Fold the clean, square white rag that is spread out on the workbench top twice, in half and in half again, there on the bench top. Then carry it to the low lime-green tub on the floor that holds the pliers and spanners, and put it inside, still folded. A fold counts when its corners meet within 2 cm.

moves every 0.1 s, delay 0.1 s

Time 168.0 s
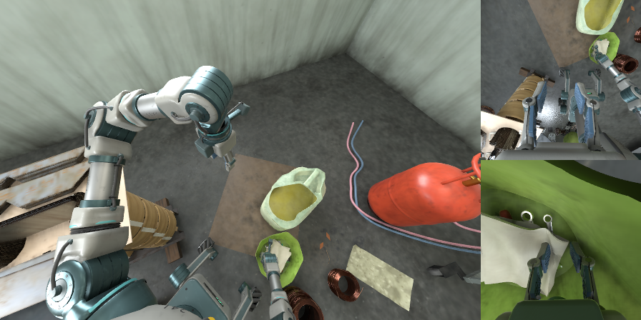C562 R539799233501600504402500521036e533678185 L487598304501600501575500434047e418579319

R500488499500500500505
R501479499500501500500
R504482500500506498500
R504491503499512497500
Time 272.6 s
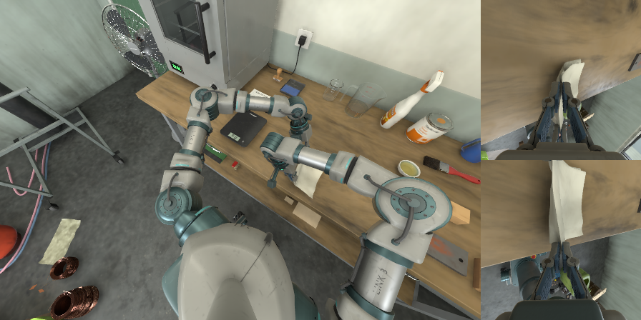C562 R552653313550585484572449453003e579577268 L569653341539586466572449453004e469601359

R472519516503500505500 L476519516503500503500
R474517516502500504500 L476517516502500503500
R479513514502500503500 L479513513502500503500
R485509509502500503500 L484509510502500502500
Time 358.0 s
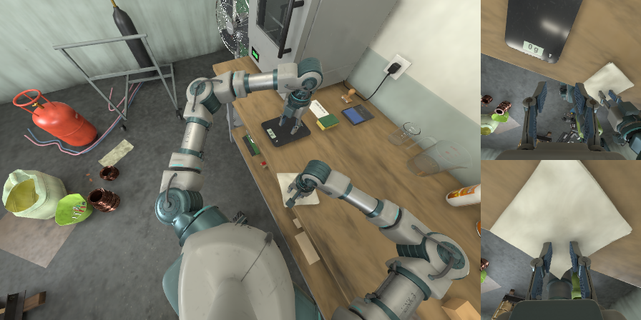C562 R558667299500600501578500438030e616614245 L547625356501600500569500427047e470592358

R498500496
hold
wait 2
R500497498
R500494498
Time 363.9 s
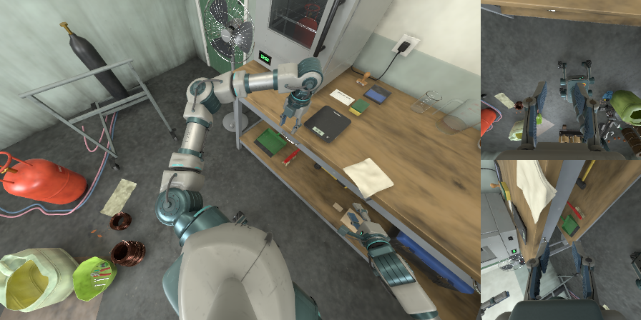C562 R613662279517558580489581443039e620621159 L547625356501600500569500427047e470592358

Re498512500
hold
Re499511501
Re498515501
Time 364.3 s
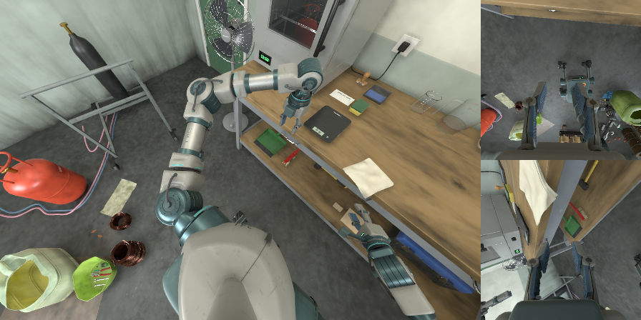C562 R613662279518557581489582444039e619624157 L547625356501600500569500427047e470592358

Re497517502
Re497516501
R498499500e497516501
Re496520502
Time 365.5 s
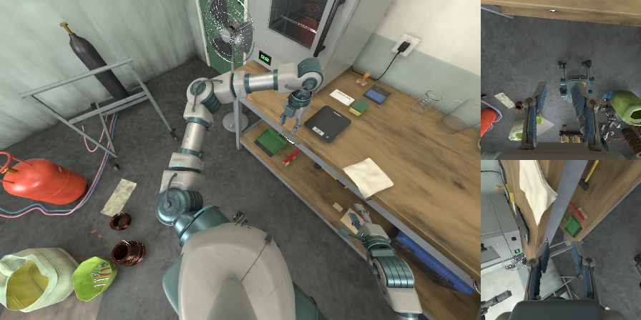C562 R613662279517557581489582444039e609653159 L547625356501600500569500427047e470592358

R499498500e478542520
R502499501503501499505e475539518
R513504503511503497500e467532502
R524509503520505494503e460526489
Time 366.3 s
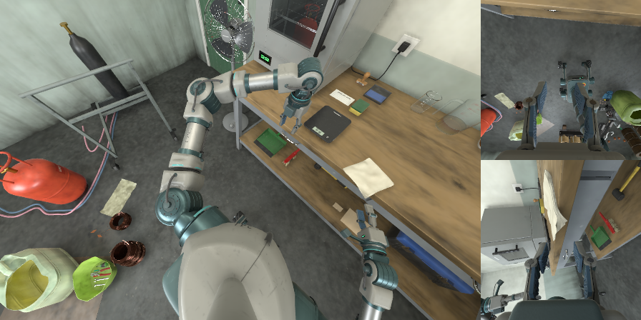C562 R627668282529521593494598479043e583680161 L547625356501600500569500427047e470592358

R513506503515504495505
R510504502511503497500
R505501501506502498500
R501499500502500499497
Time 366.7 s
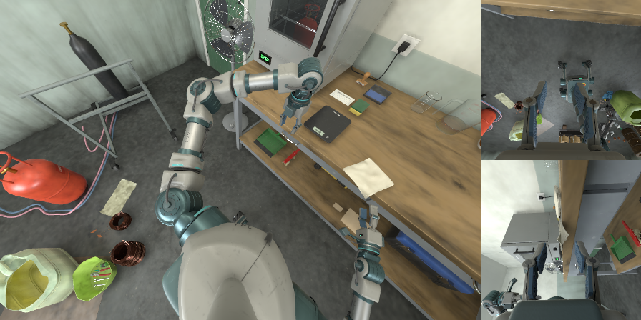C562 R632671283534501594500600499048e579682160 L547625356501600500569500427047e470592358

hold
hold
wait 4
R498498500
R497498500
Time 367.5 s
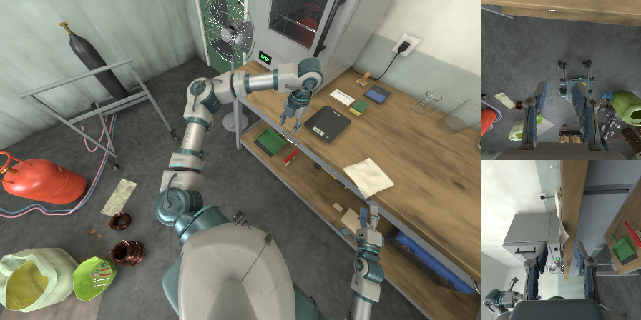C562 R633671283534500594500600500045e579681160 L547625356501600500569500427047e470592358

hold
hold
R499498501
R501499507
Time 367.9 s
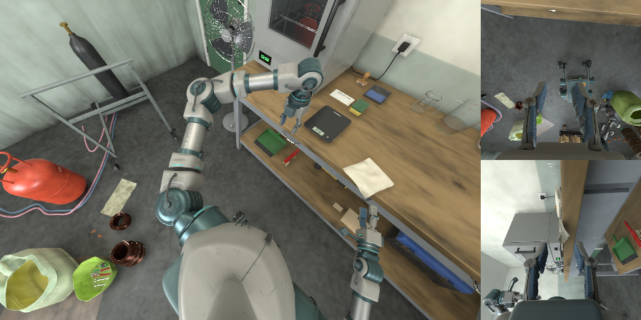C562 R632671283534500594500600500045e579682160 L547625356501600500569500427047e470592358

R502500514500501500500
R504501519
R504502520
R505501520
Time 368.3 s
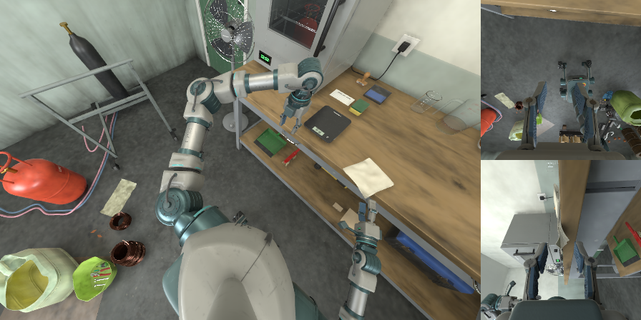C562 R634672290535500594500600500045e579685167 L548625356501600500569500427047e470592358

R505500520
R504499518
R504498513
R502498507
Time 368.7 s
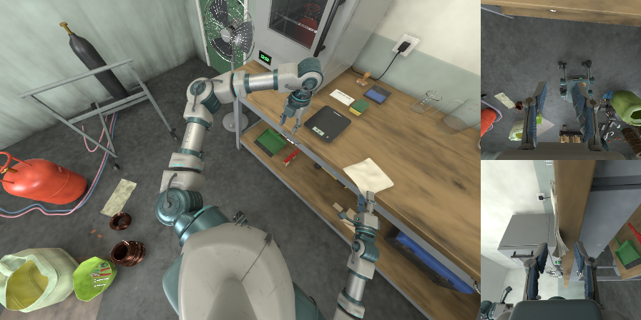C562 R636673298535500594500600500045e581687176 L547625356501600500569500427047e470592358

hold
hold
hold
hold
R500497499499500500491
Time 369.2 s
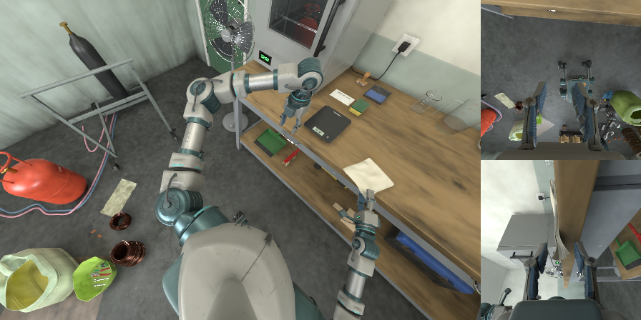C562 R637672299535500594500600500045e582688178 L547625356501600500569500427047e470592358

R501496499499499500481
R500496499
R499497500
R499497500
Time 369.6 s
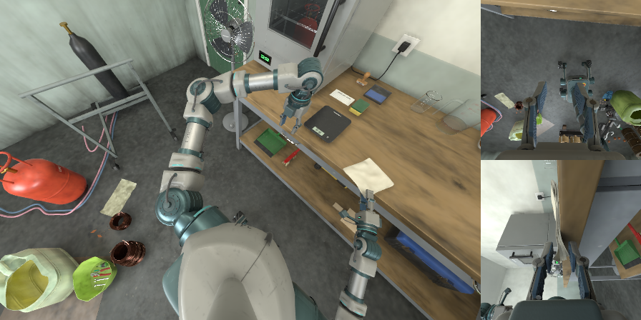C562 R637672299534501594500600499026e583687178 L547625356501600500569500427047e470592358

hold
R499498499500500500491
hold
hold
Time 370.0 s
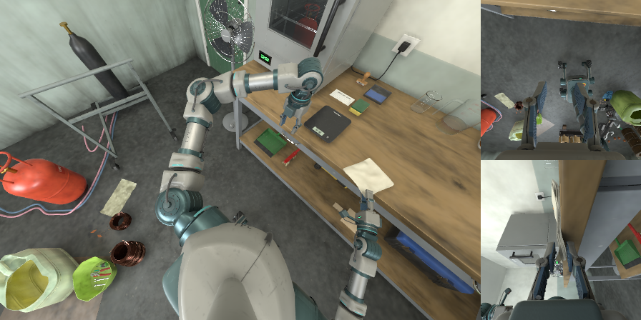C562 R637672299534501594500600499017e583687178 L547625356501600500569500427047e470592358

R499498500
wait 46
R499498499500500499492
hold
R499498500
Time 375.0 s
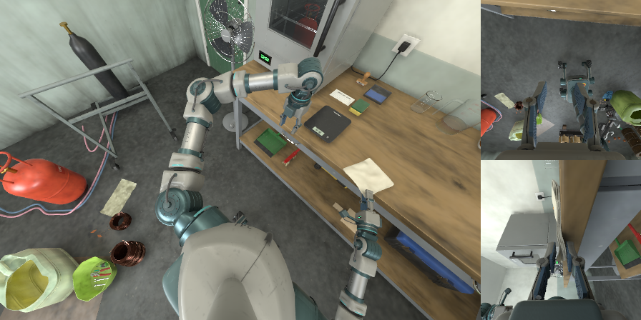C562 R637671299534501594500600499013e583687178 L547625356501600500569500427047e470592358

hold
hold
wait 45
R499498499500500500495
R499497499
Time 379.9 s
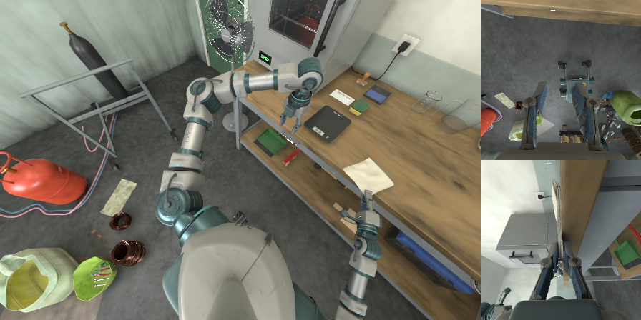C562 R637671299534501594501600499008e583687178 L547625356501600500569500427047e470592358

R499497500
hold
hold
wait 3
R499490498496500502500
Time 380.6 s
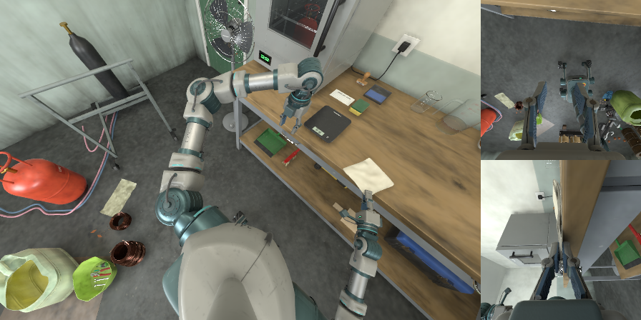C562 R637671299534501594501600499004e583687178 L547625356501600500569500427047e470592358

R498482497492500504500
R498476496488500505500
R498472496485500505500
R498469497483500506500
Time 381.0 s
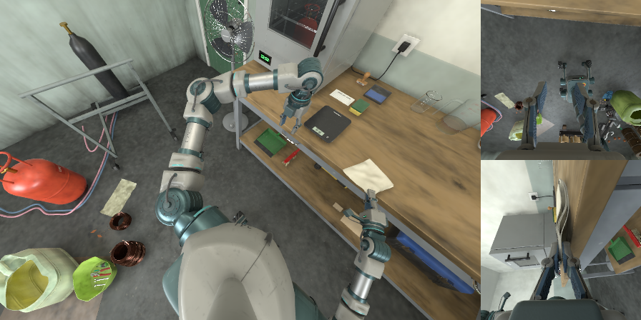C562 R637665298534513593496599488004e584687181 L547625356501600500569500427047e470592358

R499470498482500507500
R498473498482500507500
R497475498482500507500
R498475498482500507500
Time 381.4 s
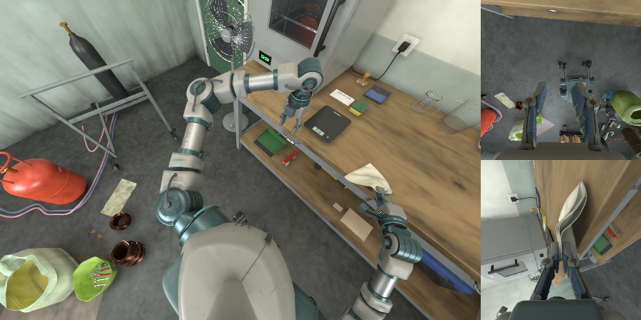C562 R636653297532539586486592463004e599679190 L547625356501600500569500427047e470592358

R500474499481500506500e533465534
R501473500481499506500e529463538
R500473501482499507500e526460537
R498472499482500507500e527453528
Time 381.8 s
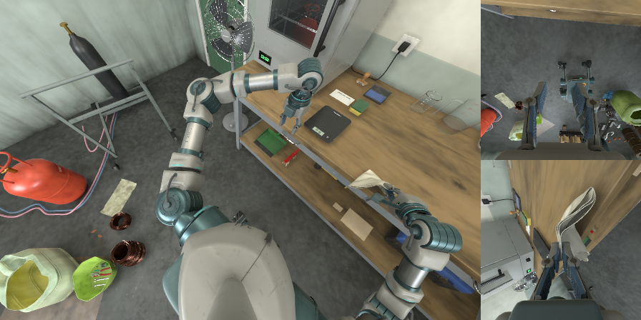C562 R636642297527564572478577440004e613664203 L547625356501600500569500427047e470592358

R498472496482500507500e526447520
R498471494482500507500e521445516
R498472493483500506500e516446515
R497472492483499506500e511450515
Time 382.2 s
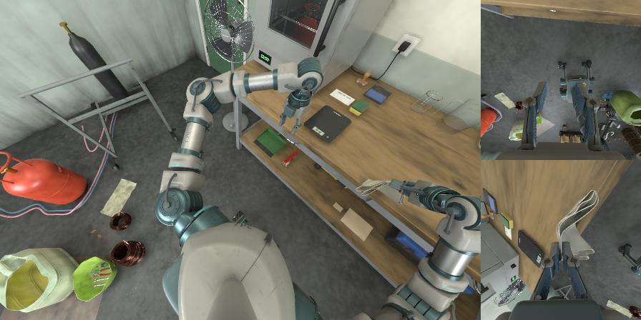C562 R636631296519584552471555422004e624642213 L547625356501600500569500427047e470591358

R496473490482499507500e508448512
R495473491482500506500e506441505
R495474491483500506500e503436500
R495475490484500506500e498437499 Le504502500
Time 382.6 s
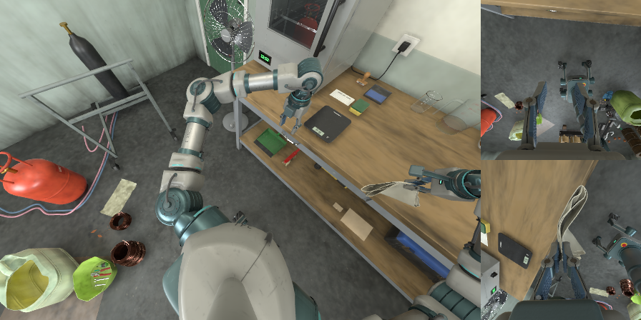C562 R635620292510596527467528410004e628618216 L547625356501600500569500427047e470592358

R496476490485500506500e493444502
R496480492488500505500e491455505
R496485494491500503500e491466506
R498491497e494482505
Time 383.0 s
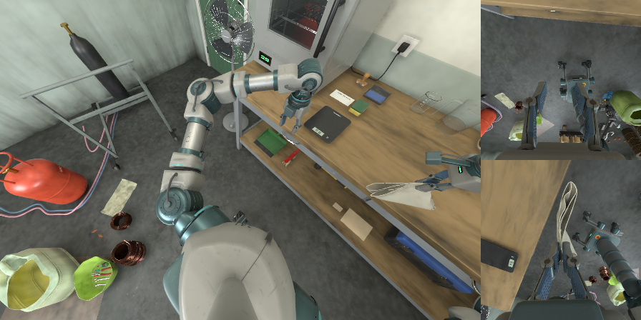C562 R634611289501600504466505406004e626594216 L548626356501600500569500427047e470592358

R499494499499500500500e497492503
R499499499
hold
hold
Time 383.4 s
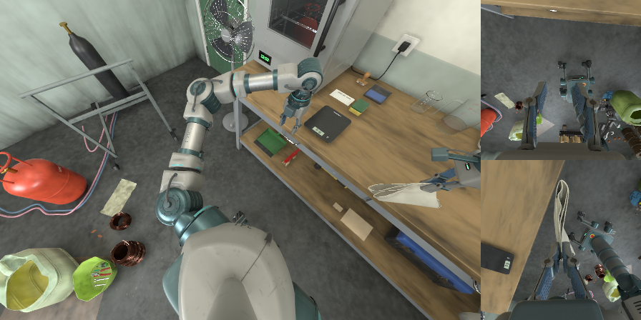C562 R633608288500600500466500406004e624588216 L547625356501600500569500427047e470592358

hold
hold
hold
hold
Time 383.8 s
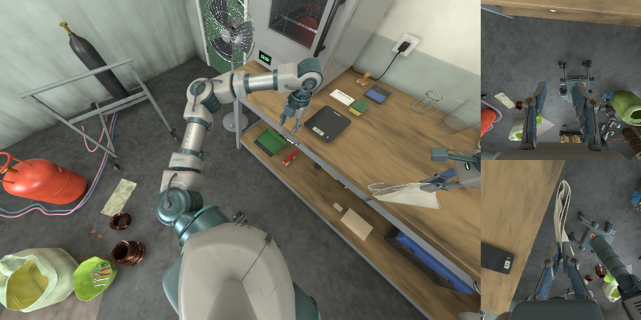C562 R633608288500600500466500406004e624588216 L547625356501600500569500427047e470592358

hold
hold
hold
hold
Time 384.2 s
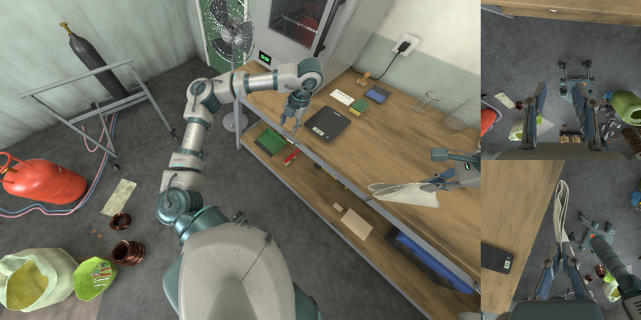C562 R633608288500600500466500406004e624588216 L547625356501600500569500427047e470592358

hold
R496499497500494500500e499497499
R493501494500488500500e499493493
R491501493500485500500e499491491
R490501492500483501500e498489490
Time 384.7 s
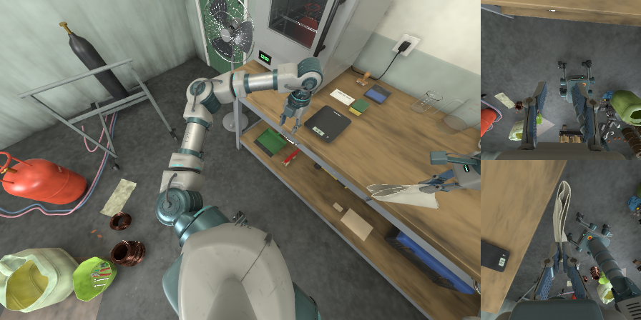C562 R632609287500600500474500403004e624586214 L547625356501600500569500427047e470592358

R489501493500482501500e497488491
R489502494500481500500e497489493
R490501494500481500500e497489493
R491502493500482500500e498493494
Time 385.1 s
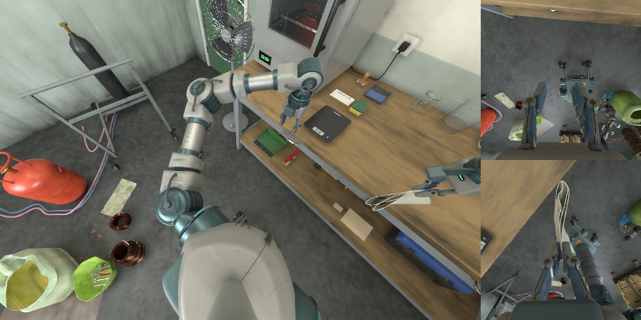C562 R628610285500600500502500400004e623582209 L547625356501600500569500427047e470592358

R490502493500482500500
R490502493499481500500
R490501494499481500500
R489502494500482501500
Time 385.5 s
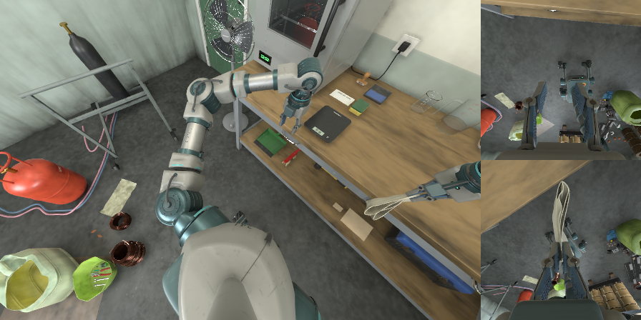C562 R624612282500600500530500405004e623580205 L547625356501600500569500427047e470592358

R489501493500482501500
R490500493500482500500
R490501493500482500500
R490502494500481500500e501502497
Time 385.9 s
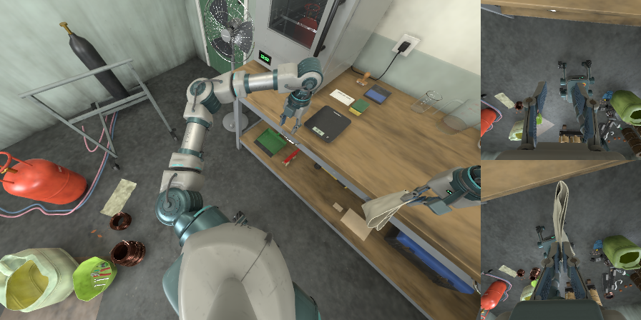C562 R620613279500600500555500417004e624582203 L547625356501600500569500427047e470592358

R491502494500482500500
R492501494500485500500
R493501494500487500500
R494501495499490500500
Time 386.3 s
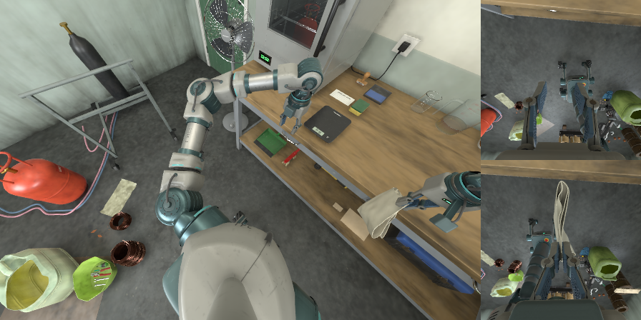C562 R617614277500600500575500434004e625584201 L547625356501600500569500427047e470592358

R496500497499495500500
R498499499500498500500
hold
hold
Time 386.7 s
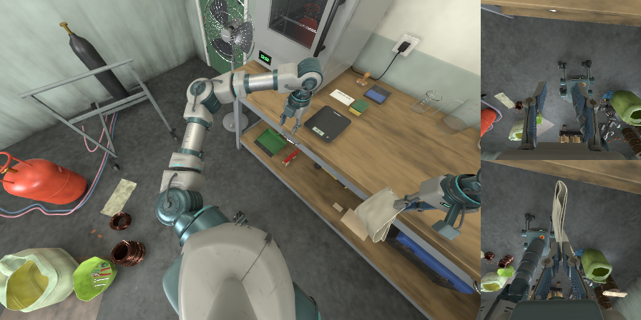C562 R615615276500600499581500442004e625584200 L547625356501600500569500427047e470592358

hold
hold
hold
hold
B496502504
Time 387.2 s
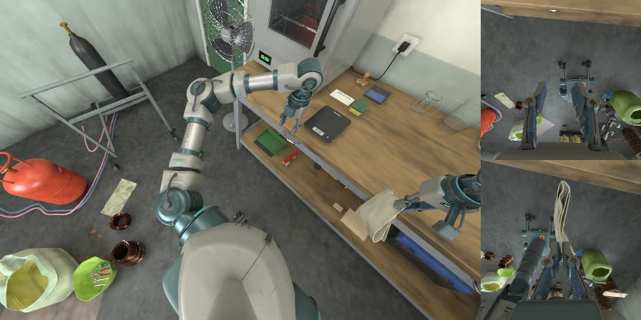C562 R615615276500600500581500442004e625584200 L547625356501600500569500427047e470592358

B489505514
B480509526
B471512538
B463516549
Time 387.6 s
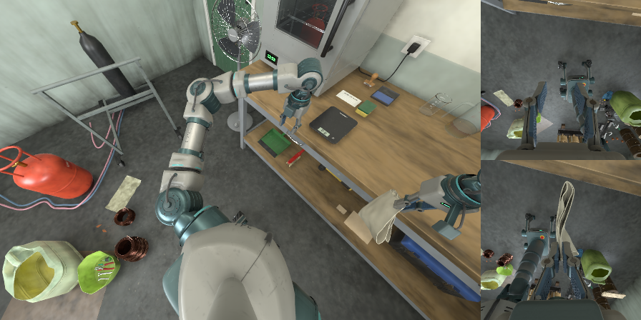C562 R614616276499600500581501442004e622584201 L546626356500600500569500427047e467592358

B455518559
B449520566
B446520570
B444521573
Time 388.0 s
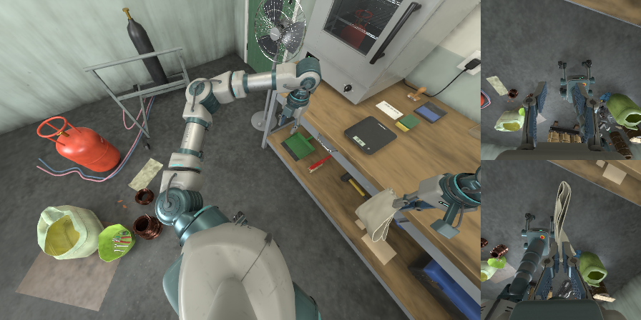C562 R614615276500600499581500442004e624584200 L546626356501600500569500428047e468592358

B443521575
B444520573
B446519569
B451519564
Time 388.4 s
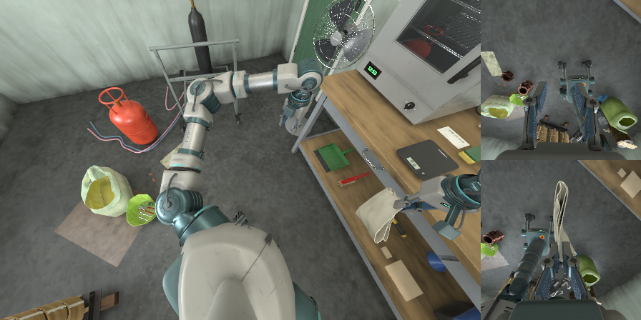C562 R616615275500600499581499442004e626584199 L548626356501600500569499427047e471592357

B458517556
B465514547
B474511535
B482508523
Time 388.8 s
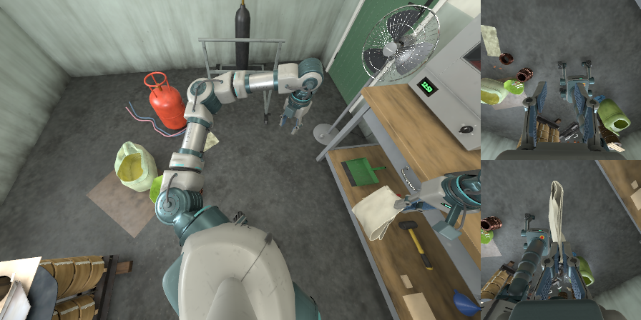C562 R616615275501600499581499441004e627584199 L549625356501600500569499427047e473592357

B492503511
B498502506
B500506509
B498512517
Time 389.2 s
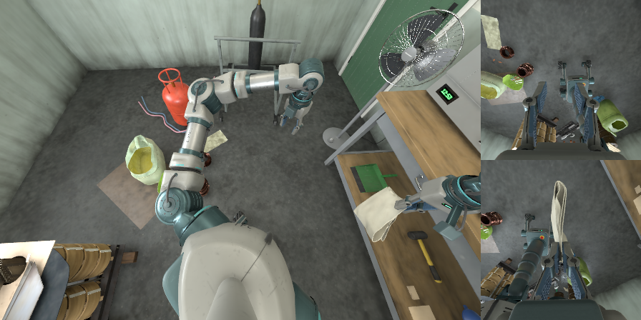C562 R616615275500600500581500441004e627585199 L549625356501600500569499427047e472592358

B497518526
B495523534
B494527541
B492531549
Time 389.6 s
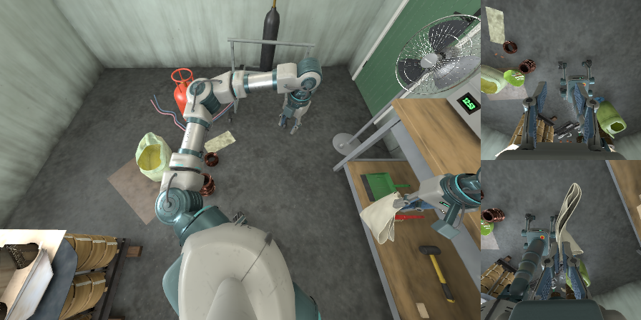C562 R614615277499600500581501442004e623584203 L546625357500600501569500427047e467592360

B491535556
B490538562
B489541566
B488544570
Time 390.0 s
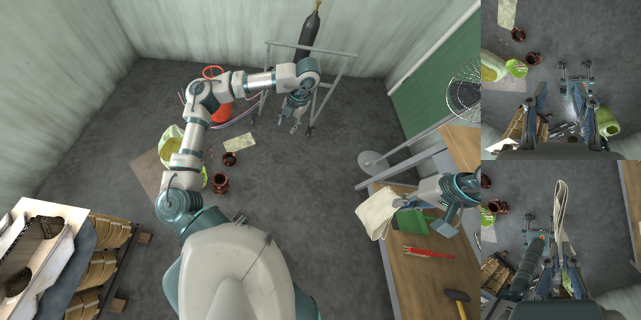C562 R614615277500600499581500442004e624584202 L546626357501600500569500427047e468592359

B487547575
B486549578
B486550580
B486550581
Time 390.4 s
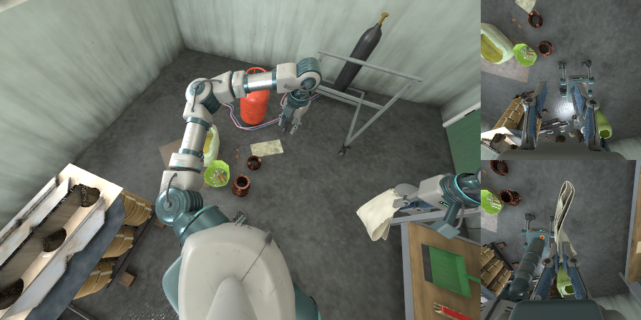C562 R614615276500600499581500442004e624584201 L546626357501600500569500427047e468592359

B486551581
B486551581
B486549579
B486548577
